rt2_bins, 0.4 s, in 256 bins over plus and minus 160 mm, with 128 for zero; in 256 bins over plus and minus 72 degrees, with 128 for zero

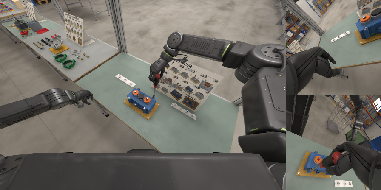R 506 -78 1147, 1 -1 -100, -52 86 -1, 34, tips 12 16 104, 20 63 105, 5 62 105, -8 34 55, -18 33 50. L 421 323 1042, 0 0 -100, -99 17 0, 10, tips 13 -24 105, 13 -56 106, 5 -37 62, -9 -34 55, -18 -33 50. Base. Head 0 56. Camera 126 1 1549, 56 0 -83, 0 -100 0

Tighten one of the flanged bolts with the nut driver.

0 128 128 128 128 128 121 212 129 131 127 127 126 127 128 126 127 128 128 128 128 128 128 128 129 128 128 128 128 225 128 128 128 128 128 128 128 128 128 128 128 128 128 128 128 128 128 128 128 128
